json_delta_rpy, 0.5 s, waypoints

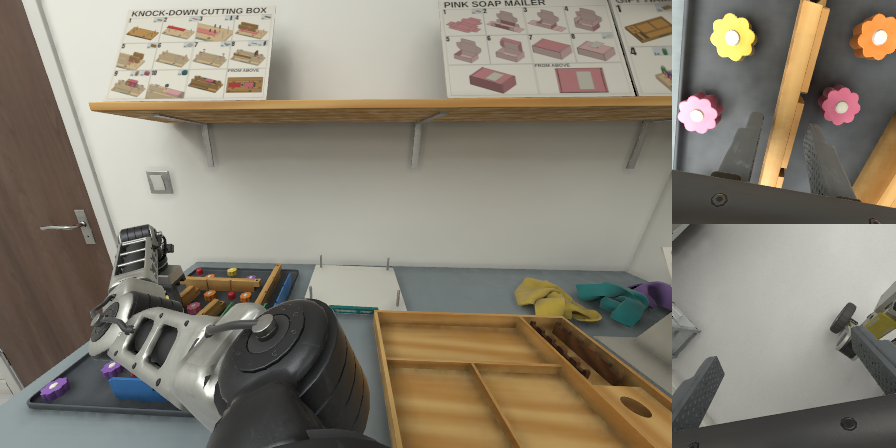R 272 -289 252, -32 -34 -88, -73 68 0, 110. L -304 680 44, 3 13 -99, 97 -22 0, 36. Base. Head 80 18. Camera 56 92 445, 17 94 -31, 98 -17 0

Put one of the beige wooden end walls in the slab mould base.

{"right": {"position": {"x": 0.0, "y": -0.3, "z": -0.1}}, "left": {"position": {"x": 0.0, "y": 0.0, "z": -6.0}}, "head": {"pan": -0.1, "tilt": 0.0}}
